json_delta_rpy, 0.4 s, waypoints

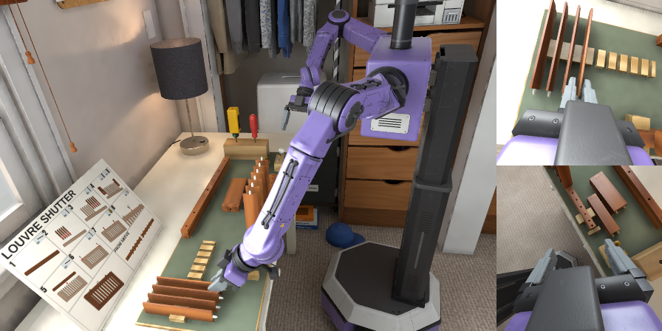R 371 79 201, 7 64 -77, 99 -12 -1, 94. L 385 719 46, 63 14 -76, 23 -97 0, 15. Base. Camera 5 1208 746, 40 -77 -50, -91 -41 -9

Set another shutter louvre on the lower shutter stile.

{"right": {"position": {"x": 0.4, "y": -0.2, "z": -0.1}}, "left": {"position": {"x": -0.6, "y": -0.9, "z": -16.1}, "rotation": {"roll": 0.0, "pitch": 0.0, "yaw": 0.1}, "grip": 0.17}}
